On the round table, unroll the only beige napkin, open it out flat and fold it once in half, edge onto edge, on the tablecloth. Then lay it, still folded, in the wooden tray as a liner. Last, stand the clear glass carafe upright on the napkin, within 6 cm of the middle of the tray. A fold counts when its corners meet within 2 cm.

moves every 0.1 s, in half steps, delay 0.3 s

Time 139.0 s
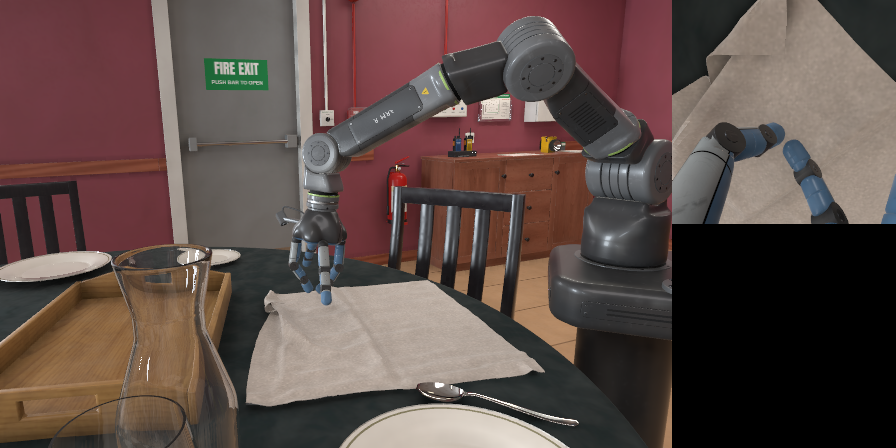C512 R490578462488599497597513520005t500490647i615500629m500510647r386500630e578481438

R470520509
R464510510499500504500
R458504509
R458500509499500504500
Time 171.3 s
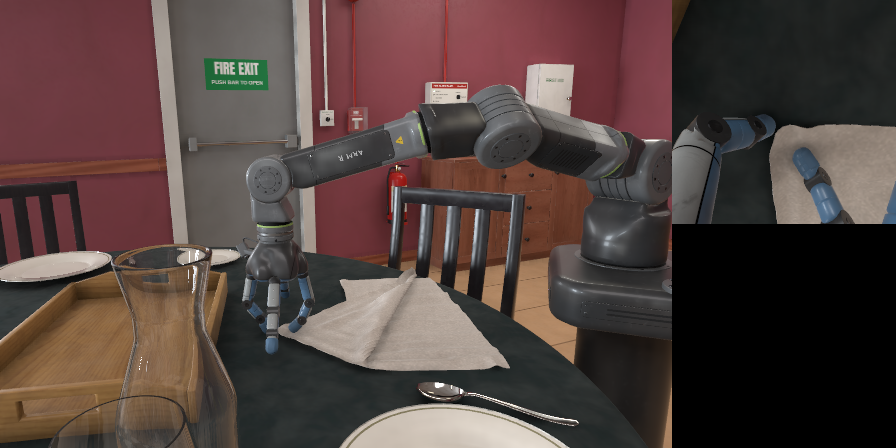C512 R478586434500600500600500504025t500480647i614500629m500521647r386500629e568505435

Rt500505500m500495500
Rt500505500m500495500
Rt500505500m500495500
Rt500505500m500495500
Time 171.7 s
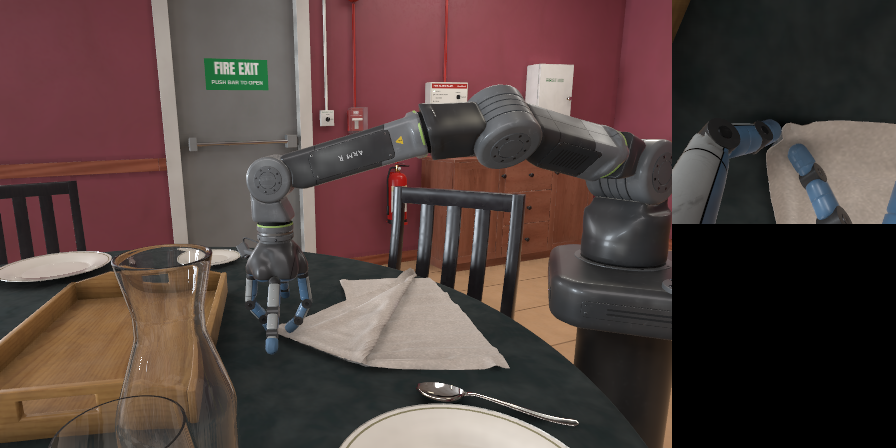C512 R478586434500600500600500504013t500486647i614500629m500515646r386500629e568505435

Rt500505500m500495500
Rt500505500m500495500
Rt500506500m500494500
Rt500504498m500495498
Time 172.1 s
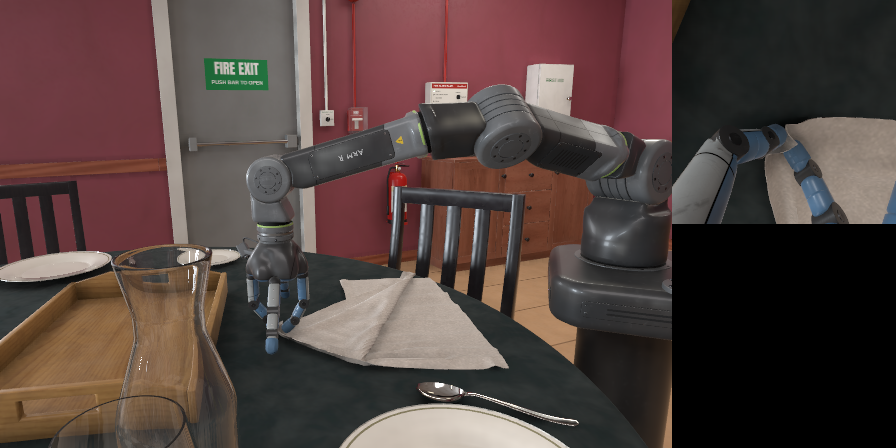C512 R478586434500600500600500504001t500492647i614500629m500509647r386500629e568505435

Rt500511494i499500501m500486493r503500503
Rt500517490i496500503m500478487r506500505
Rt500518490i494500505m500476486
Ri494500505r506500505
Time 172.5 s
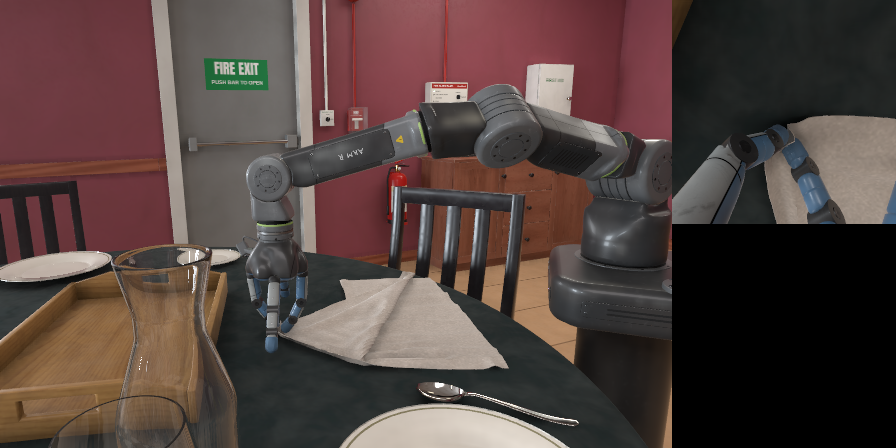C512 R478586434500600500600500504000t500494649i614500629m500508648r386500629e568505435

Ri494500505r506500505
Rt500518489i493500505r507500505
Ri493500504
Ri493500504
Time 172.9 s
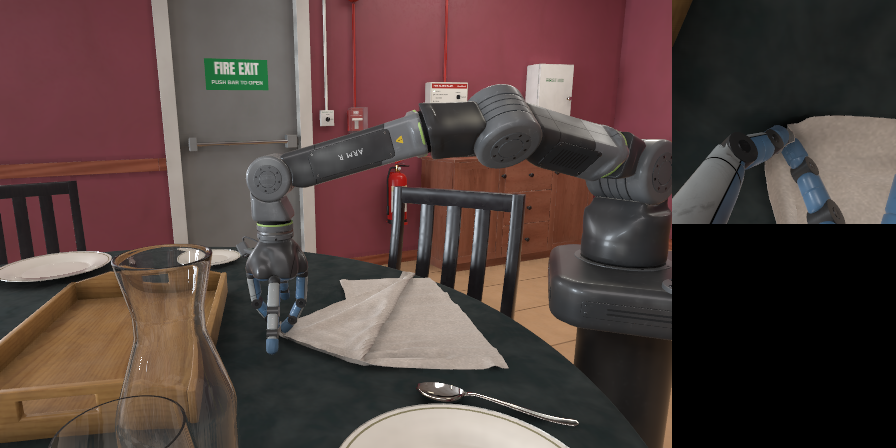C512 R478586434500600500600500504000t500494649i609500633m500507648r392500634e568505435

Ri493500504r504500503
Rr505500503
Ri496500503r504500502
Ri496500503r501500500
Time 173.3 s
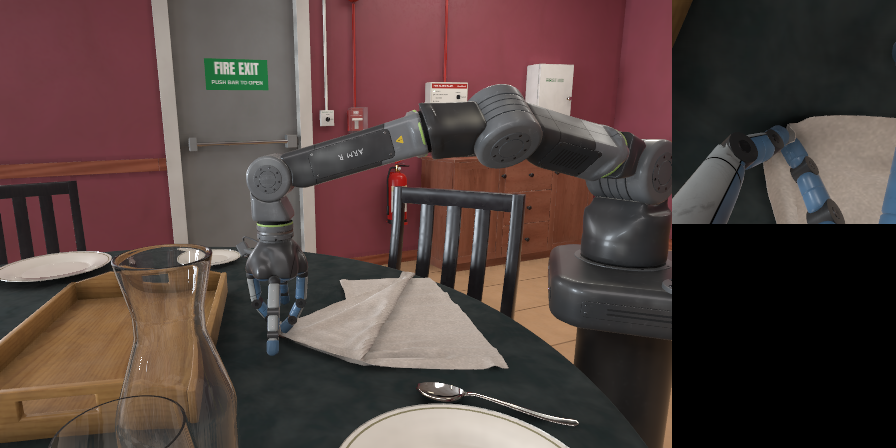C512 R478586434500600500600500504000t500494648i601500638m500507648r399500639e568505435

Ri495500503r501500501e497496508
Ri494500503r504500502e495492515
Rr503500501e495488521
Rr499500499e495488521
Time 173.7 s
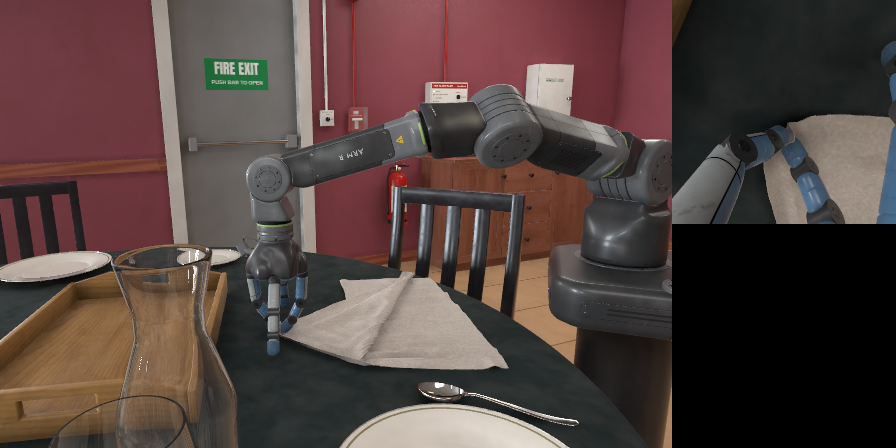C512 R478586434500600500600500504000t500494648i596500642m500507648r403500642e568505435

R502500500r501500500
R509482497r503500501
R519460493
R534436487500502500500r504500502
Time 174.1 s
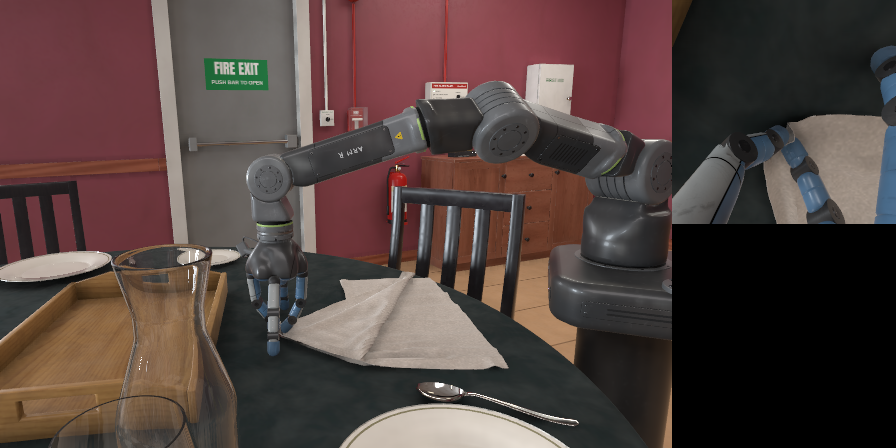C512 R478586434500600500600500504000t500494648i591500645m500507648r405500643e568503438

R550424482500506500500
R565416476500510498500
R575414472500512498500r501500500
R582414471500514498500
